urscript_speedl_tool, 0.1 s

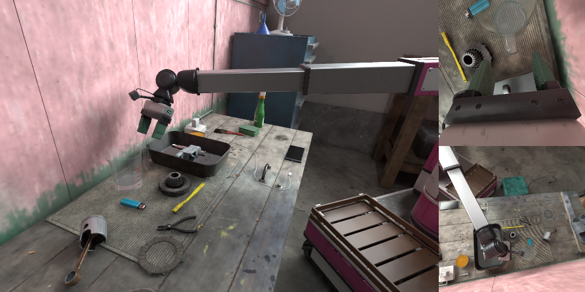R -219 334 741, -30 84 -45, -83 0 56, 61. Camera 997, 2 45 89, 100 -5 0

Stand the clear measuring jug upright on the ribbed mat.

speedl(in_tool([0.030, 0.002, -0.156, 0.00, 0.00, 0.00]), a=5)
rq_move(90)
